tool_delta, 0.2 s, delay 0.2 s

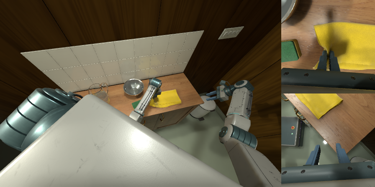R 543 642 397, -44 88 20, 40 0 91, 40. L 107 724 442, 0 100 5, 98 -1 19, 6. Camera 1594, 0 83 56, 100 0 0

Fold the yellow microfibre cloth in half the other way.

R500500500 L502570449494484501499
